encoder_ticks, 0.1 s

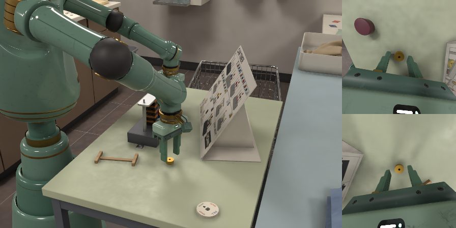R joints 79 54 -113 98 -124 67 -92, 413 -317 36, 0 0 -100, -83 -55 0, 46. L joints 65 17 -86 64 92 -88 -61, 513 118 24, 0 1 -100, 69 -72 -1, 46. Torso joints 411. Base. Camera 189 -1278 662, 20 87 -44, 97 -23 0
2950,2667,760,3161,642,2809,999,46,2786,2244,1068,2775,3098,1046,1352,46,411,0,0,2048

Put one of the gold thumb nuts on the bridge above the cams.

2950,2667,760,3161,642,2809,999,46,2780,2240,1068,2766,3092,1055,1345,45,411,0,0,2048
